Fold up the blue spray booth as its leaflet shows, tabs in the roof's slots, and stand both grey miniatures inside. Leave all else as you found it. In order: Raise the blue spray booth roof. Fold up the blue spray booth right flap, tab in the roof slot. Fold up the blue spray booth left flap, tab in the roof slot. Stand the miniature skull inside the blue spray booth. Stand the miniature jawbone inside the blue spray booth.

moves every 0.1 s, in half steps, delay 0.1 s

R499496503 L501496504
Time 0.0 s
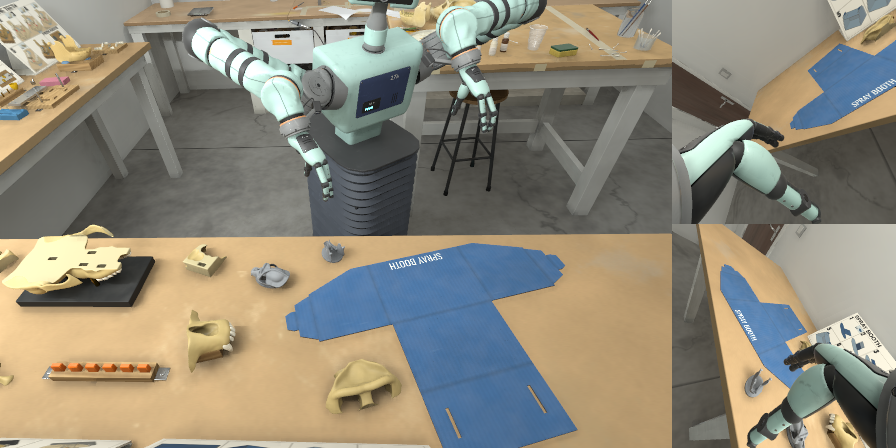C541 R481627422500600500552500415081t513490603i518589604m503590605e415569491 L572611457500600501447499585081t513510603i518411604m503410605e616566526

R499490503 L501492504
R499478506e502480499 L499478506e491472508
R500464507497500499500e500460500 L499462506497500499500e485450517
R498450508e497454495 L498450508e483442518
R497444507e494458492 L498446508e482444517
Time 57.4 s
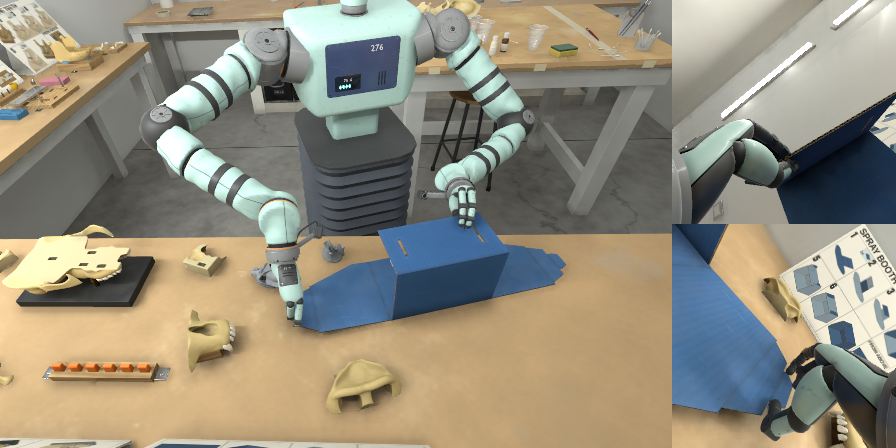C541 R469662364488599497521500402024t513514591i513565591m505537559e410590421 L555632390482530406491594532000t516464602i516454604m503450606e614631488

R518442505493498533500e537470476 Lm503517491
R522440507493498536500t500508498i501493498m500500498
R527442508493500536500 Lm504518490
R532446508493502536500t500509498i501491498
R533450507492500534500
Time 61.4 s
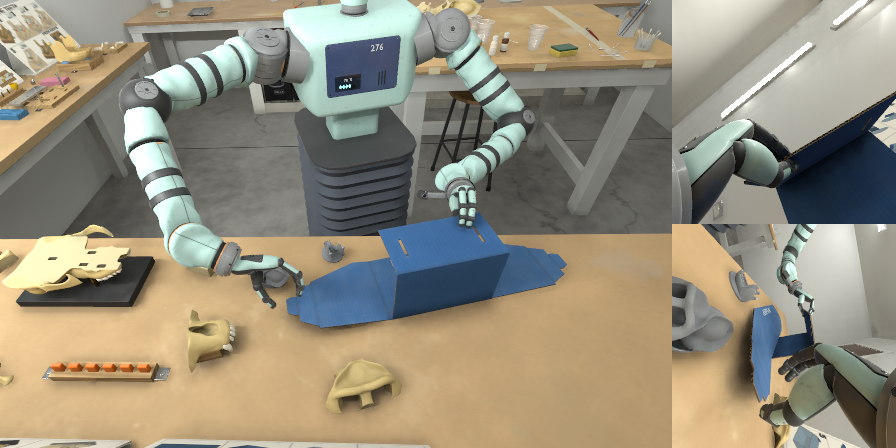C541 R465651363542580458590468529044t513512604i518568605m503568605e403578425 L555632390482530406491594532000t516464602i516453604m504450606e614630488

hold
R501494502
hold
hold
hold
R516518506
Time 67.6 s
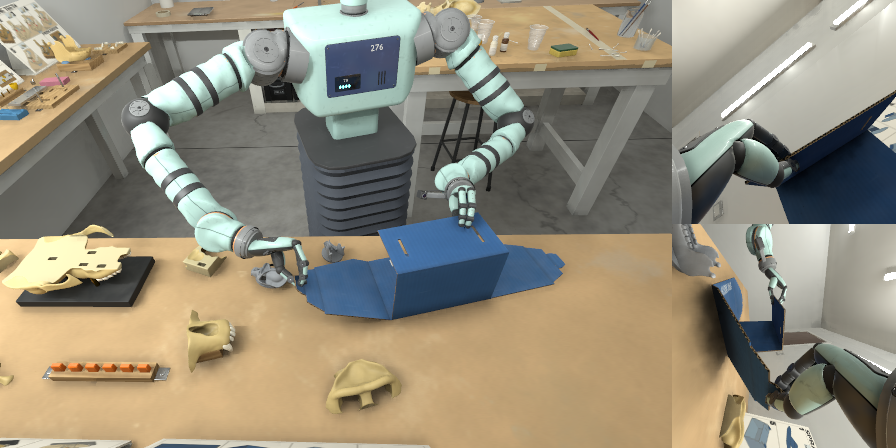C541 R476641365548555432585450519000t514525604i517535603m504534603e393592437 L555632390482530406491594532000t517465602i516454604m504451606e614630488

R513494506482500555500
R515494504482500555500 Lm500515493
R515494504482500555500
R515494504482502555500
R515496504483502557500t500525489 Lm497512494
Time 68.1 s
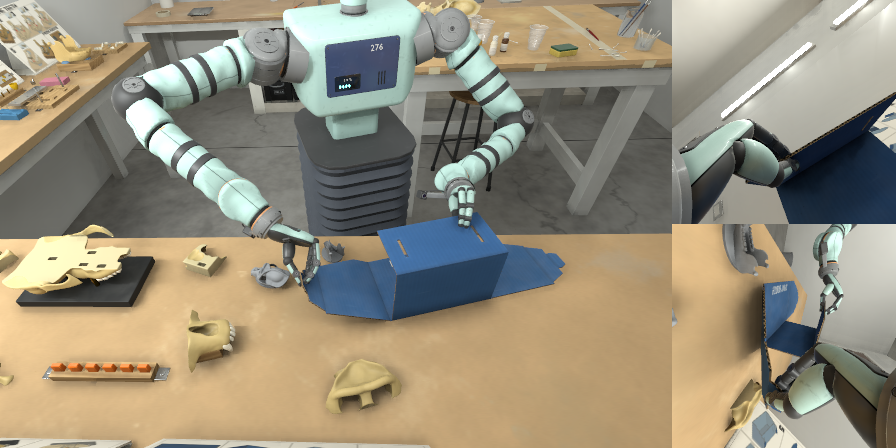C541 R478640365517559421597502523000t515525604i517535603m504533603e396580432 L555632390482530406491594532000t518465603i516454604m507451606e614631488

R513498506484500556500e548458461
R513500506484500556500
R511502505485498558500 Lm500516492
R509504503487498557500
R509504503487500557500t498526489i498488493m501494495 Lm502518491
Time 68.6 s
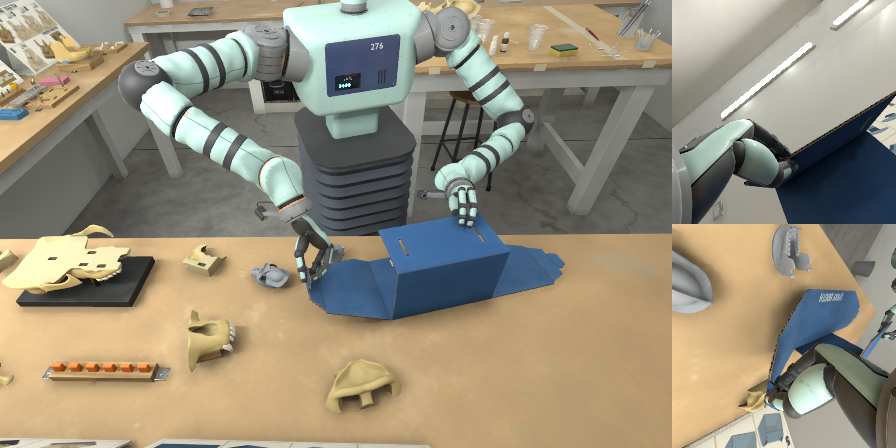C541 R480640366489547412582554519000t516525604i517535603m504533603e408569422 L555632390482530406491594532000t516465603i516454604m501450606e614630488

R509506503486500559500 Lt506476486i501511496m504519490
R508506504488498558500 Lm502518491
R506506506487498557500 Li500512495m499514493
R506506506485500558500t496526489e588500470
R508508504485500558500e593504474 Li499513494m498513494
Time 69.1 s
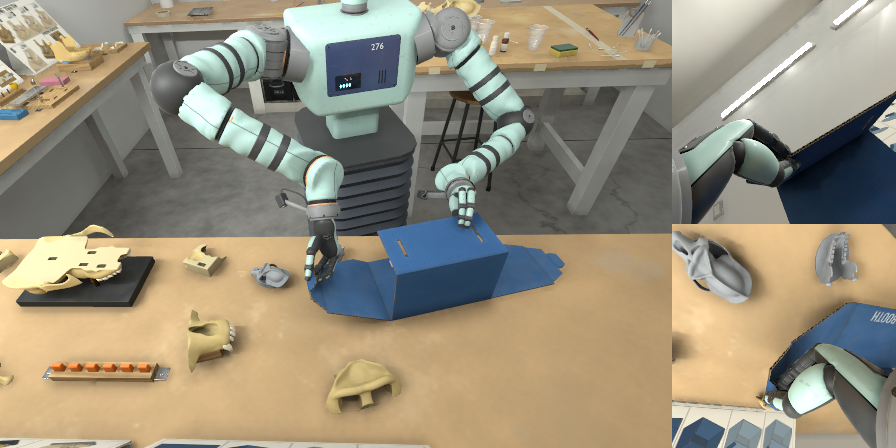C541 R481641366471524407542590510000t517525604i517534603m504532602e426567413 L555632390482530406491594532000t519465603i517454605m507451606e614630488

R508508504487500557500t494525489
R511504505488500554500 Li500512495
R519500507492500539500
R530496509495500522500
R539498512498500511500
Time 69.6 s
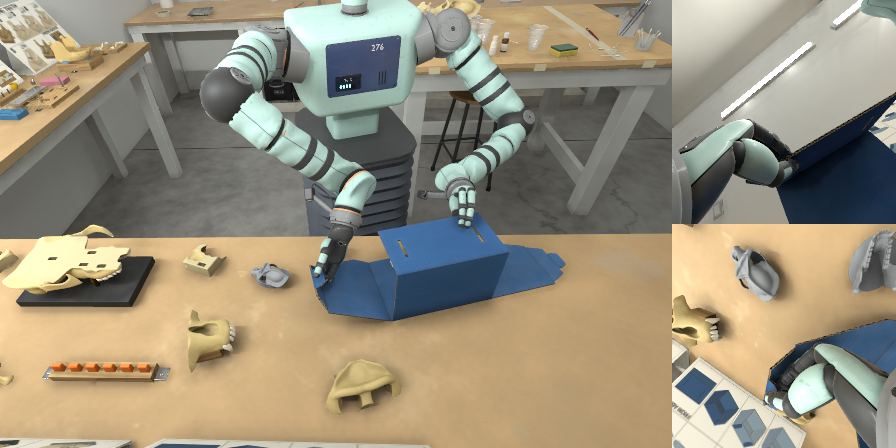C541 R485641367467499405499600500000t517525604i517534603m504532601e448569408 L555632390482530406491594532000t518465603i517454605m506451606e614630488

R544504512500502507500
R530506509501502504500
Rt494525489
hold
hold
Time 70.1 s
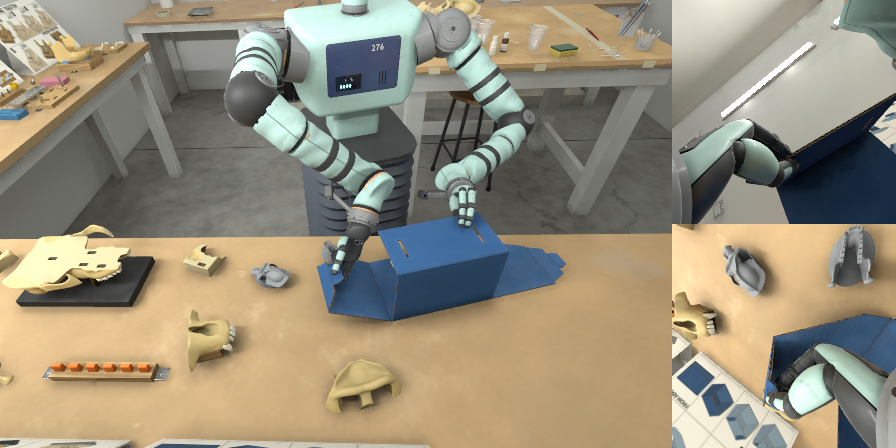C541 R492642368467497406493600499000t515525604i517535603m504533602e458571408 L555632390482530406491594532000t518465603i518454605m506451606e614630488

Rt497519494i498490495m501495497
Rt498507498i500497498m500498499
R501496502t500499500i500501500m500501500
hold
R499496503t499499500i500502501m500502500
Rt499499499i500502501m500503500
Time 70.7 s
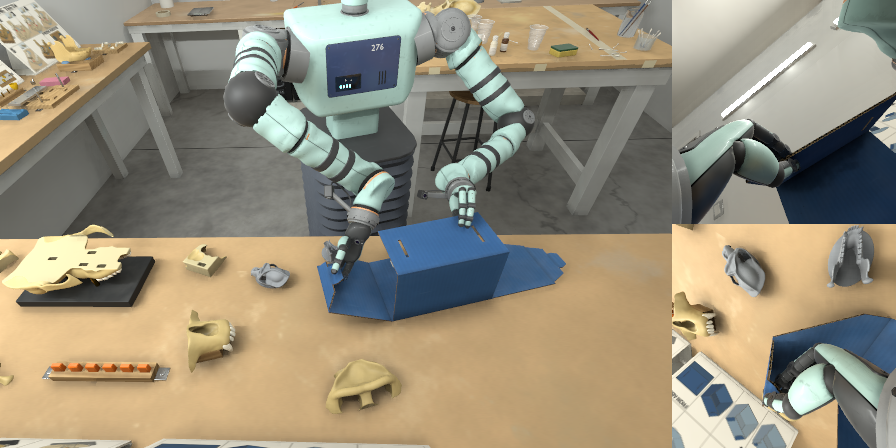C541 R492641368467497406493600499000t516523604i518536603m504534602e458571408 L555632390482530406491594532000t518465603i518454605m506451606e614630488

Rt499496500i500506501m499508501
Rt498491500i500518501m499520503
Rt498487500i500522501m499522503
Rt498485500i500520501m500521502
Rt499487500i500519500m500519501
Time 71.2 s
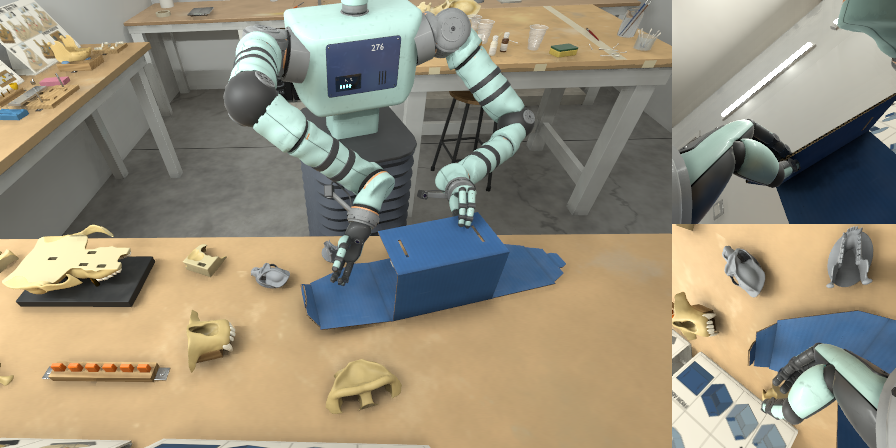C541 R492641368467497406493600499025t514515604i518552605m503552604e458571408 L555632390482530406491594532000t518465603i518454605m506451606e614630488

Rt499493500
Rt499499500m500508500
Rt500502500
Rt500504500
hold
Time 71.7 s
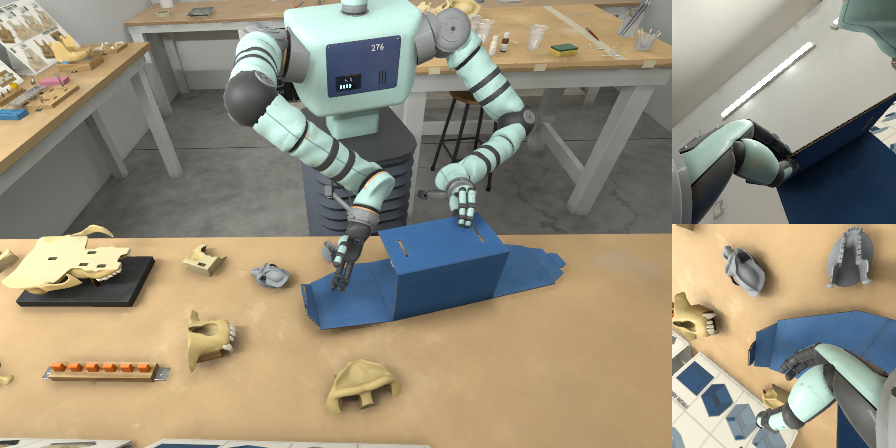C541 R492641368467497406493600499053t513506604i518571605m503571605e458571408 L555632390482530406491594532000t518465603i518454605m506451606e614630488

R499496503
hold
R500496500
R500496500
R499494503499500496500
R499492503505500475500
R498490501510500453500
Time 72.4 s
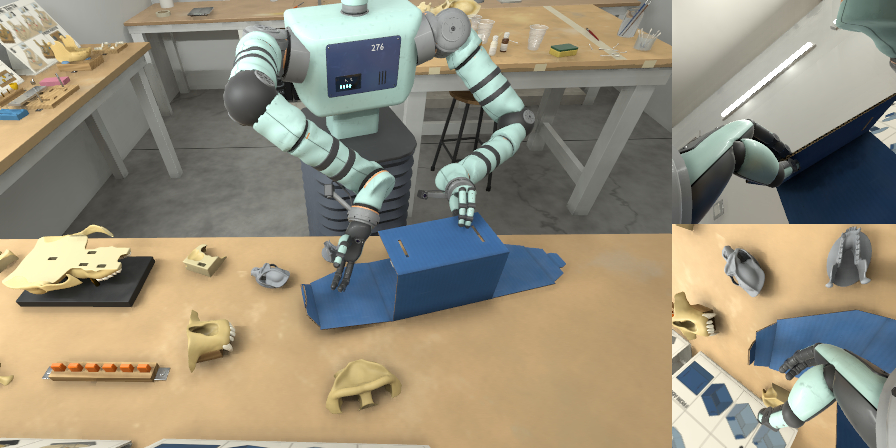C541 R492641368467497406494600499051t513507604i518571605m503571605e457570408 L555632390482530406491594532000t518465603i518454605m506451606e614630488

R498486501513500443500
R497482502514498441500
R496482501514498441500
R493484500514500441500
R484488498516502441500
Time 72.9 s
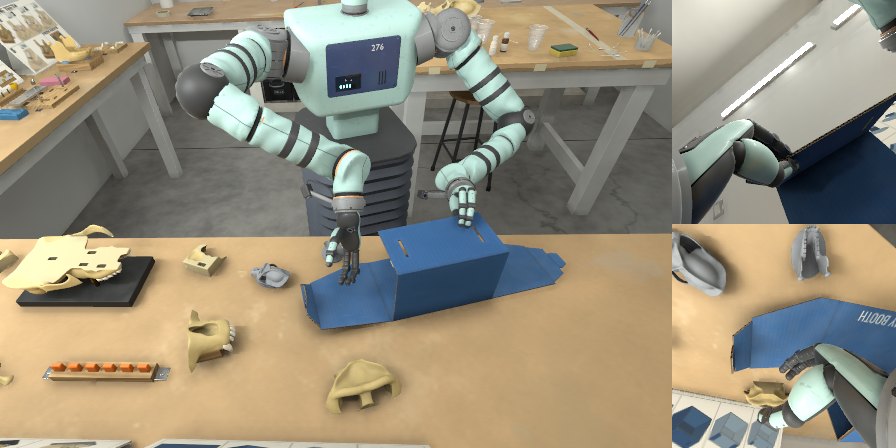C541 R492638369472524407544589510051t513507604i518571605m503571605e436567410 L555632390482530406491594532000t518465603i518454605m506451606e614630489

R475492495516502441500
R468496492517502443500
R466498492519502442500
R464498493519502442500
R464498493520502443500
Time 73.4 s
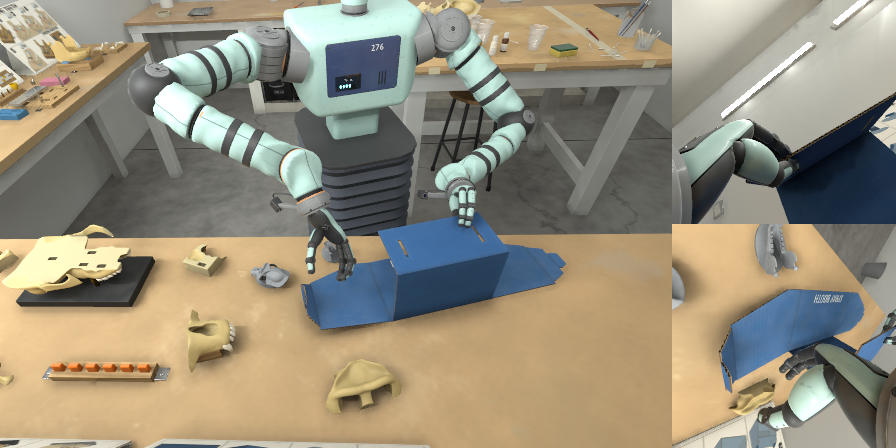C541 R486638367490550414584550519051t513507604i518571605m503571605e411570420 L555632390482530406491594532000t518465603i518454605m506451606e614630489

R467506493523502444500
R470516491527502446500
R476528492535500451500
R481540493540498455500e521488484
R486544493541496456500e529508476
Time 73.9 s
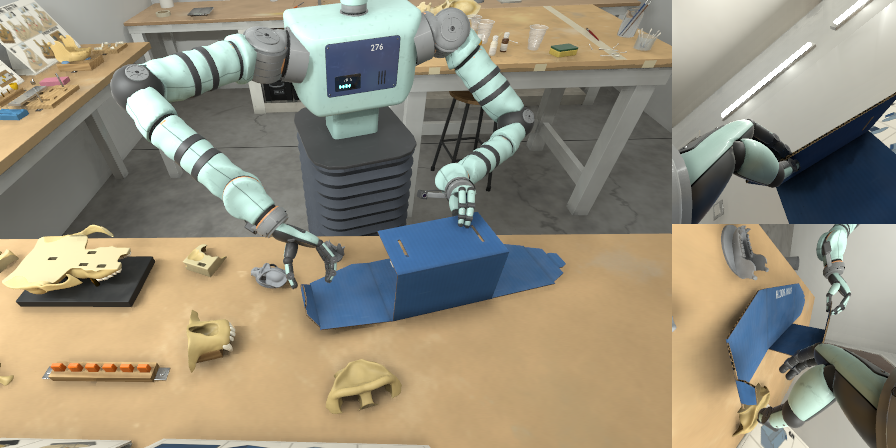C541 R479643365519568429597497523051t513507604i518571605m503571605e401572427 L555632390482530406491594532000t518465603i518454605m506451606e614630488

R491544497538496460500e531524475
R494526499525498476500
hold
hold
hold
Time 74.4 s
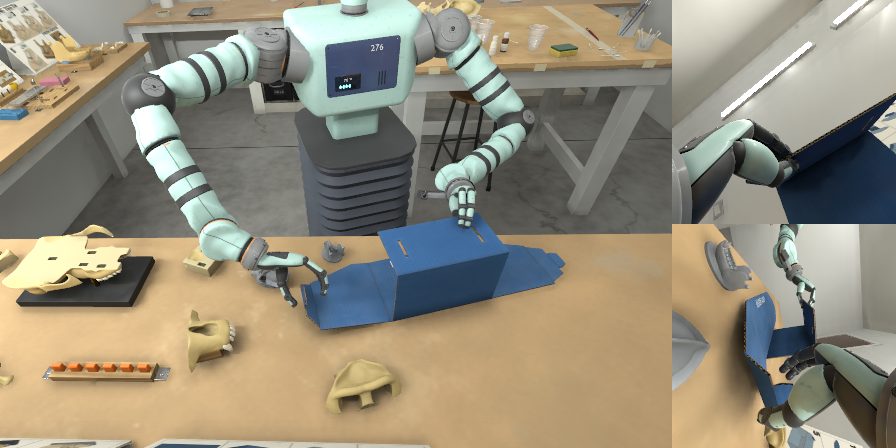C541 R476652364540576449592466520051t513507604i518571605m503571605e407575422 L555632390482530406491594532000t518465603i518454605m506451606e614630488

R518504502503498498500
R535504503506496498500 L501500502
R540480507497500495500
R544452512485506488500
R546434515473512484500
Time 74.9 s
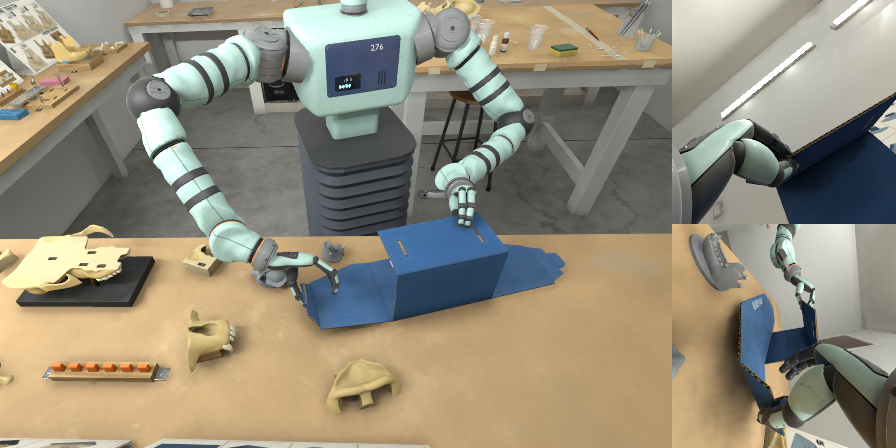C541 R483651365542576450591463521051t513507604i518571605m503571605e409576421 L555632390482530407491594532000t518465603i518454605m506451606e614630489

R547424517467516483500
R554424520472514483500
R561428520479512483500e484592530
R560440518487508484500t500503500e504564509 L502500499
R561454520493502486500t500503501e522510483
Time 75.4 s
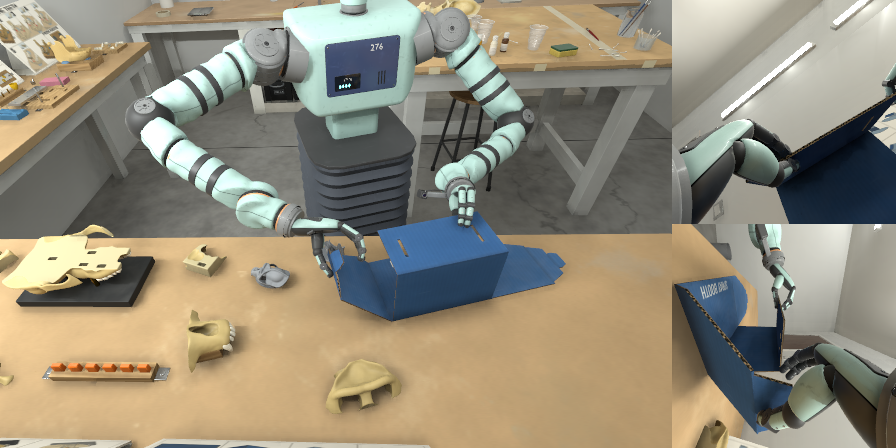C541 R497632368544555429587455519053t513506604i518571605m503571605e400592430 L555632390482530406491594532000t518465603i518454605m506451606e614630489

R570460519497502488500e538476463
R581466521499502488500e550472455
R570476519501500490500t501503500e547484462
R537486512e522494483
Re507500496
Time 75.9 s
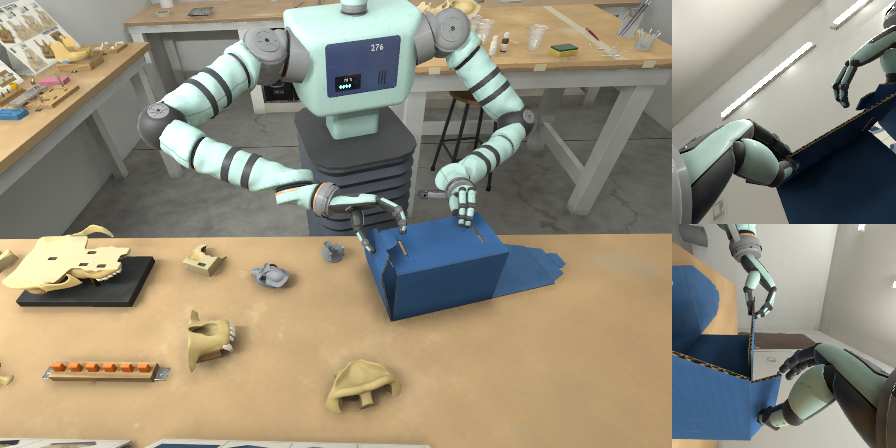C541 R515623373548548427582446519051t512507605i518571605m503571605e410589421 L555632390482530407491594532000t518465603i518454605m506451606e614631488

hold
hold
Rt501500499
Ri500495500
Rt501500500i500491501
Ri502494502
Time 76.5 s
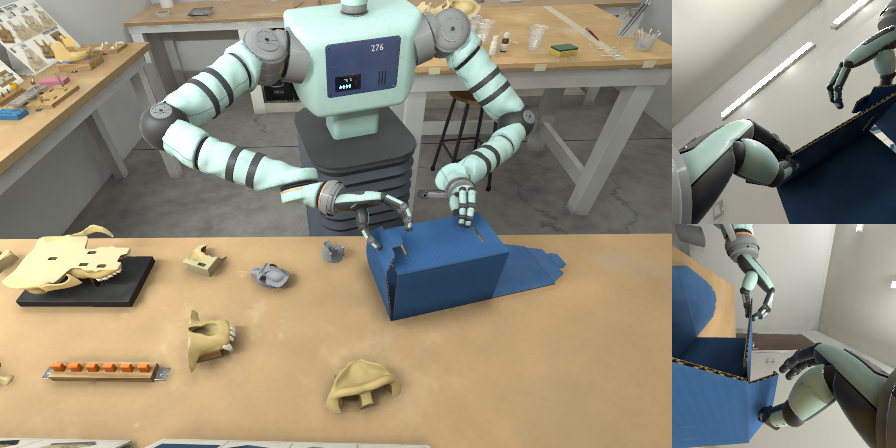C541 R516622373549548427582445519050t513509604i518570605m503571605e410589421 L555632390482530406491594532000t518465603i518454605m506451606e614630488

Ri501493501
Ri501493501
Ri500493501
Ri499493500
Ri499490499
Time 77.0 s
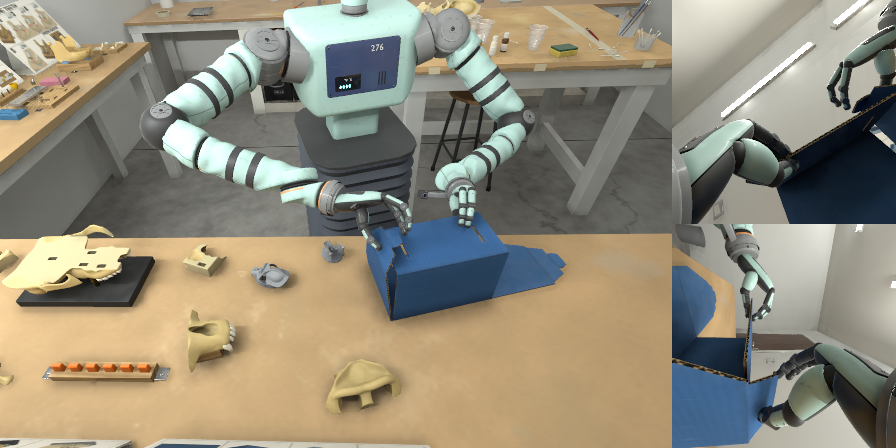C541 R516622373549548427582446519044t513508605i519559607m503571605e410589421 L555632390482530406491594532000t518465603i518454605m506451606e614630488

Ri499489498
Ri499490498
Ri499491498
Ri499492498
Ri500494498
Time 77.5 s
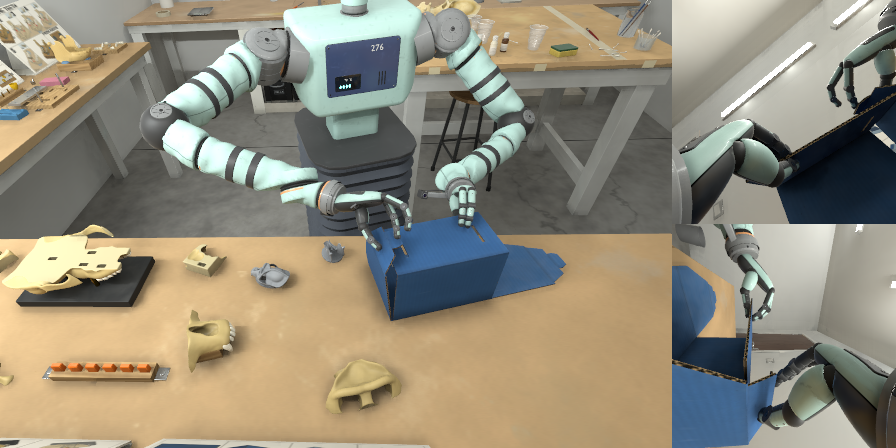C541 R516622373549548427582446519038t513508605i518545606m503571605e410589421 L555632390482530406491594532000t518465603i518454605m506451606e614630488

Ri500499499
R502498503498500504500i501506501
R509504506496500515500
R513510508495502525500i500506501
R512510507495502532500i500501500
